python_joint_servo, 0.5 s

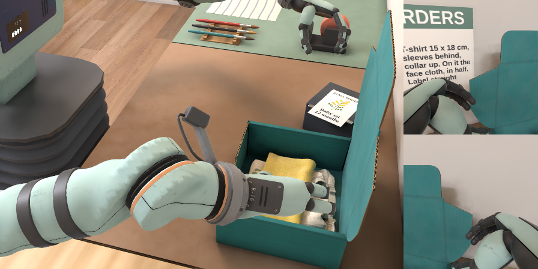R joints 50 58 -17 81 98 -57 47, 660 -288 231, 21 70 -68, 98 -13 16, 40, tips 13 13 104, 18 66 105, 4 66 105. L joints 57 38 -23 91 67 -65 78, 659 104 231, 21 -70 -69, -98 -13 -16, 40, tips 13 -13 104, 18 -66 105, 3 -66 105. Torso joints 225. Base. Camera 657 -693 642, -22 74 -63, 96 28 0
right.servo_j([0.870, 1.009, -0.302, 1.406, 1.716, -0.987, 0.820])
right.gripper.move(0.040)
right.move_thumb(0.013, 0.013, 0.104)
right.move_index(0.018, 0.066, 0.105)
right.move_middle(0.004, 0.066, 0.105)
left.servo_j([0.995, 0.664, -0.399, 1.583, 1.163, -1.128, 1.358])
left.gripper.move(0.040)
left.move_thumb(0.013, -0.013, 0.104)
left.move_index(0.018, -0.066, 0.105)
left.move_middle(0.003, -0.066, 0.105)
torso.move(0.225)
base.move(0.000, 0.000, 0.000)

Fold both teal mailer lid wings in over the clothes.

right.servo_j([0.879, 0.955, -0.242, 1.261, 1.797, -0.925, 0.809])
right.gripper.move(0.041)
right.move_index(0.018, 0.065, 0.105)
left.servo_j([0.958, 0.636, -0.315, 1.501, 1.158, -0.991, 1.376])
left.move_middle(0.003, -0.067, 0.105)
